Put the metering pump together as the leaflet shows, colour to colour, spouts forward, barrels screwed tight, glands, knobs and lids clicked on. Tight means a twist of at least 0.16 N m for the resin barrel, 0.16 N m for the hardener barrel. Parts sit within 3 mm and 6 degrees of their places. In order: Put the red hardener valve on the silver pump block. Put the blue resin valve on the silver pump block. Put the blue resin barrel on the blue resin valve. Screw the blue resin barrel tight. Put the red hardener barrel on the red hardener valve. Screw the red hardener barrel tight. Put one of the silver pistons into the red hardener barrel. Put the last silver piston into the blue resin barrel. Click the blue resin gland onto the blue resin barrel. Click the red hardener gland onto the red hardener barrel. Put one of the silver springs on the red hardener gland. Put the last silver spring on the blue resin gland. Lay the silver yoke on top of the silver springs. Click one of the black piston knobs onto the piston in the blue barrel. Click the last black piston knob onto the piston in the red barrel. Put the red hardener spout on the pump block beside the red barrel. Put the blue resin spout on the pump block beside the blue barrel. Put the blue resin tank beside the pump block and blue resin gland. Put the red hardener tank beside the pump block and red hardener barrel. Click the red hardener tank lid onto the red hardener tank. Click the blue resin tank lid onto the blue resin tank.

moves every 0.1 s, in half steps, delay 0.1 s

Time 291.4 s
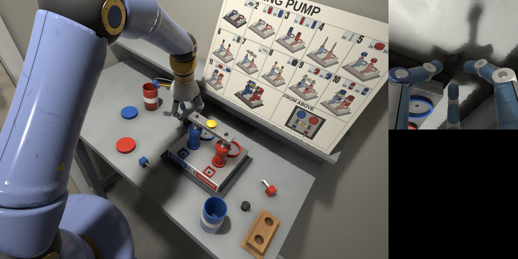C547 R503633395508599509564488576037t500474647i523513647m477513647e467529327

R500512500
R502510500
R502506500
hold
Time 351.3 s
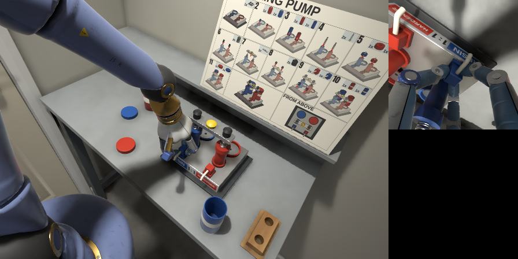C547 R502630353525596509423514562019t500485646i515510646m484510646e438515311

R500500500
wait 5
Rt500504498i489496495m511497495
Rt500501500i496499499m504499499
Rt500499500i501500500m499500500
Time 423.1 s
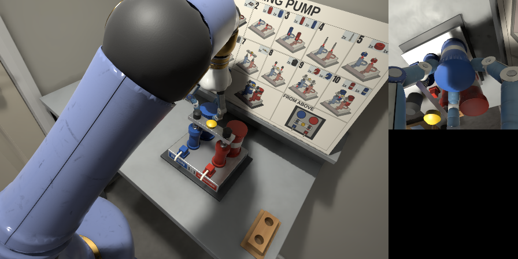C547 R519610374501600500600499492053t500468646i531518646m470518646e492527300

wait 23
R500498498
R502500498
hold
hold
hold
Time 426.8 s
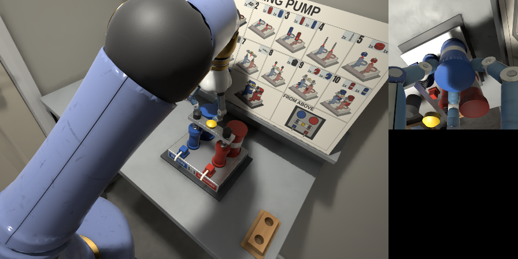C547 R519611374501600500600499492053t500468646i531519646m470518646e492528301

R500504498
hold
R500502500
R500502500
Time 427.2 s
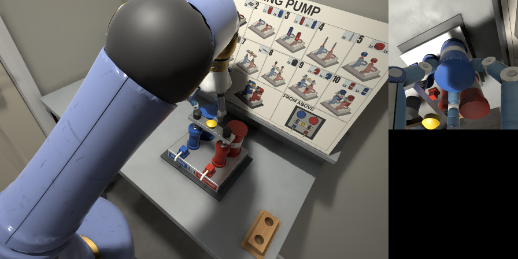C547 R519611374501600499600499492053t500468646i531519646m470518646e492528301

R500502500
R500502500
R500502500
R500502500
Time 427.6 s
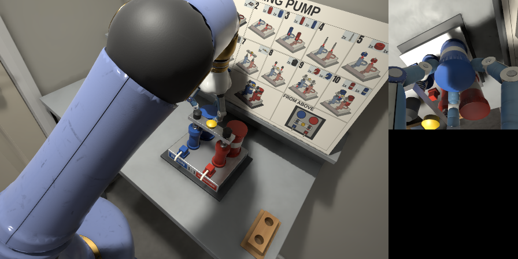C547 R519612374501600499600499492053t500468646i531519646m470518646e493528301

R500504500
hold
R500500500
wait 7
R500502500
hold
R500504500
hold
R500506500
hold
R500506500
R500508500
hold
hold
hold
R500508500
hold
hold
hold
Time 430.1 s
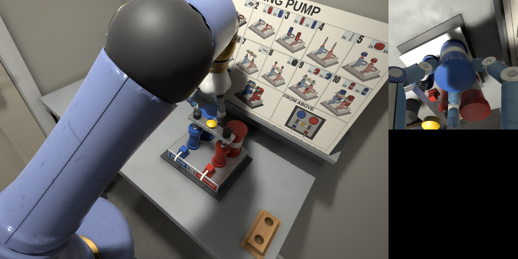C547 R519612374501600500600499492053t500468646i531519646m470518646e493528301

R500510500
hold
R502510500t501513496i479488493m519491494
R502510500
hold
R502512500
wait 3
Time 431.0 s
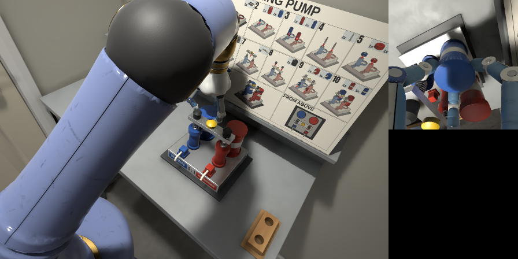C547 R519612374501600500600499492053t500468646i531519646m470518646e493528301

hold
hold
R500510500
R500506500
R502504500
R502502500
R500502500
R500502500
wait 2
Rt500507498i489494497m510495498
Rt500501500i499500500m501500500
Rt500499500i501500500m499500500
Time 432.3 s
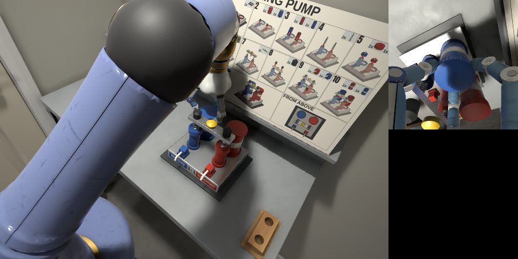C547 R519612374501600499600499492055t500467646i532519646m469519646e492528301

Rt500498500i501501500m499501500
Rt500498500i501501500m499501500
Rt500497500i502501500m498501500
Rt500492500i506503500m494503500
hold
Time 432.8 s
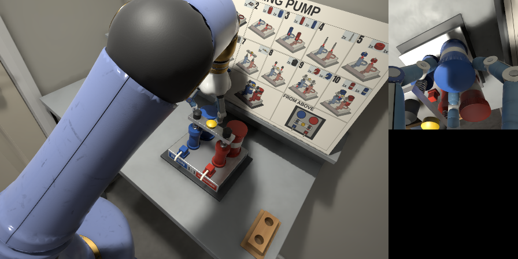C547 R519613374501600499600499492060t500464646i534520646m467520646e493528301

Ri503501500m497501500
hold
Ri499499500
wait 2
R500494500
R500488500
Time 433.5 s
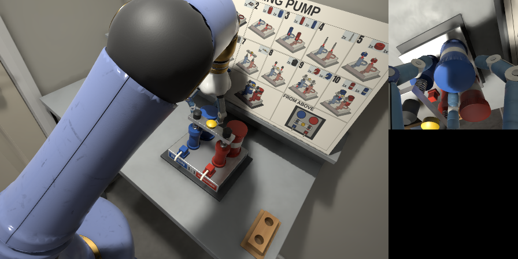C547 R519612374501600499600499492069t500458646i537522646m463521646e493528301

R500480500
R500470498
R500458498
R500450500
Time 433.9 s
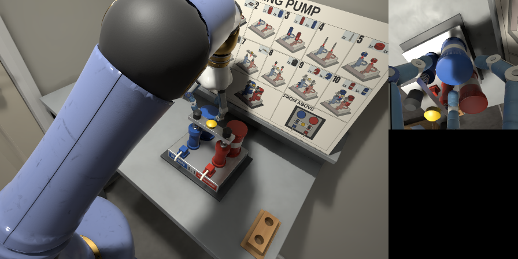C547 R519607374501600500600499492069t500458646i537522646m463521646e491527300

R498444500
R494440499
R482440499
R468448499500498500500e481484491
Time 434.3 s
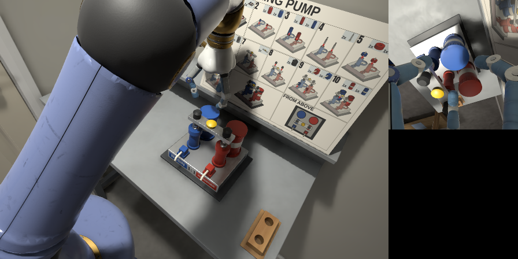C547 R518595374501600500600499492069t500458646i537522646m463521646e488524299

R452464499500486502500
R442480496500474502500
R438488495500468500500
R436494497500468500500
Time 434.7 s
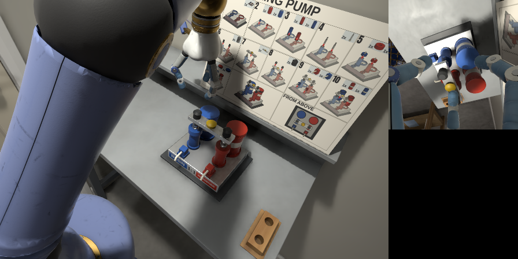C547 R508588373501600500600499505069t500458646i537522646m463521646e483520297

R436496497498468502500
R436498497498466502500
R436496497500466502500
R434496497500468502500e482490487
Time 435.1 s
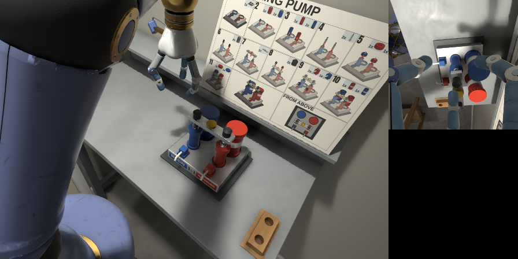C547 R494587372501600500596499529069t500458646i537522646m463521646e477516294

R436496497500468502500
R438496495500468502500
R438496495500470502500
R444496498500472502500
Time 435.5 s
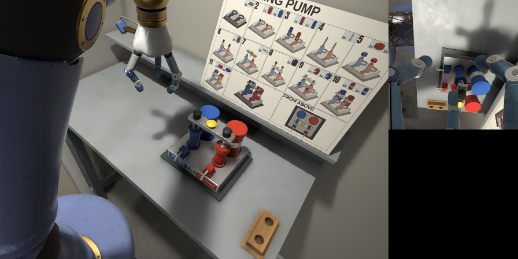C547 R480587371500600500586500551069t500458646i537522646m463521646e472514292

R456496500500476502500
R466498499500482502500
R478500499500488500500
R486500498500494500500
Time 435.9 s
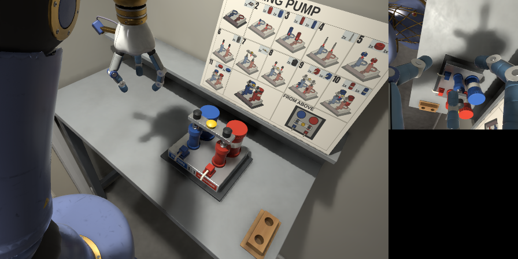C547 R471586371500600500577500564069t500458646i537522646m463521646e468512291

hold
hold
hold
hold
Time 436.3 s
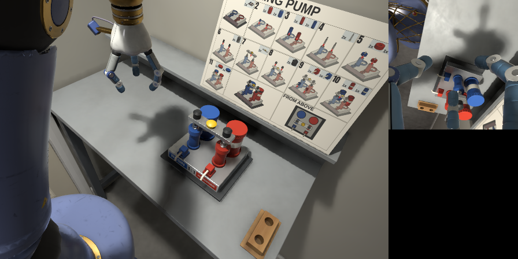C547 R470586371500600500576500565069t500458646i537522646m463521646e467512291

hold
hold
hold
hold
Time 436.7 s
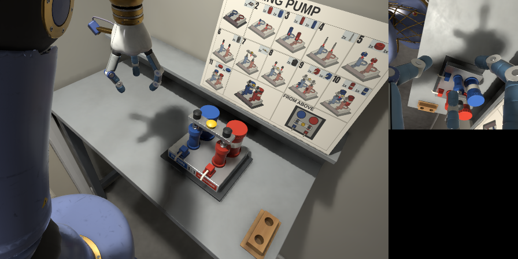C547 R470586371500600500576500565069t500458646i537522646m463521646e467512291

hold
hold
hold
hold
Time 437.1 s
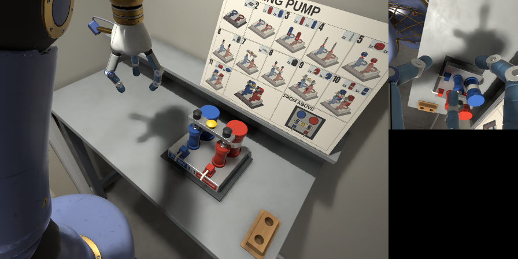C547 R470586371500600500576500565069t500458646i537522646m463521646e467512291

done
